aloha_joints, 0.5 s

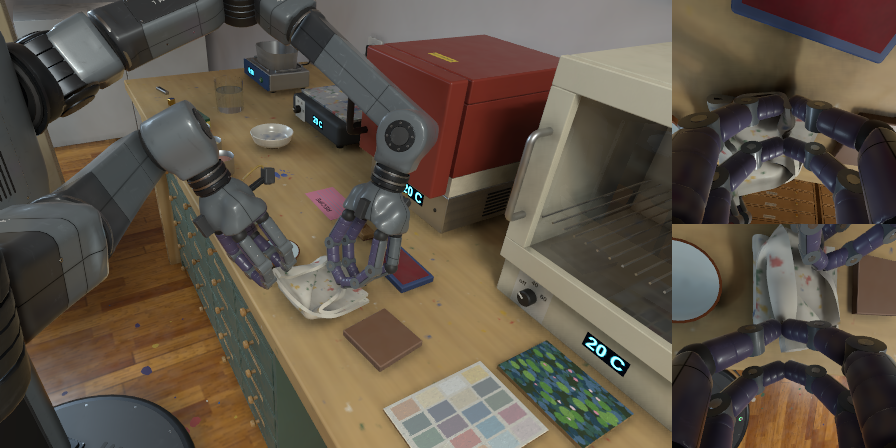R joints 95 9 -102 124 61 -85 150, 454 191 61, 46 10 -88, 77 -54 34, 0, tips 22 -10 174, 22 7 173, -22 6 172, -22 -6 172. L joints -54 128 30 90 -45 69 -16, 574 256 29, -20 -27 -94, 87 -49 -5, 1, tips 22 12 173, 22 -8 172, -22 -7 171, -22 6 171. Torso joints 578. Camera 694 -369 568, -20 81 -56, 96 27 5
[-0.938, 2.241, 0.526, 1.573, -0.785, 1.208, -0.288, 0.01, 0.022, 0.012, 0.173, 0.022, -0.008, 0.172, -0.022, -0.007, 0.171, -0.022, 0.006, 0.171, 1.666, 0.154, -1.777, 2.158, 1.066, -1.484, 2.617, 0.00, 0.022, -0.010, 0.174, 0.022, 0.007, 0.173, -0.022, 0.006, 0.172, -0.022, -0.006, 0.172, 0.578]

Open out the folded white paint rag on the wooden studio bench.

[-0.871, 2.234, 0.527, 1.582, -0.775, 1.267, -0.270, 0.00, 0.022, -0.011, 0.161, 0.022, 0.022, 0.155, -0.022, 0.022, 0.154, -0.022, -0.023, 0.154, 1.665, 0.154, -1.777, 2.157, 1.067, -1.484, 2.617, 0.00, 0.022, 0.013, 0.161, 0.022, -0.025, 0.153, -0.022, -0.023, 0.154, -0.022, 0.023, 0.154, 0.578]
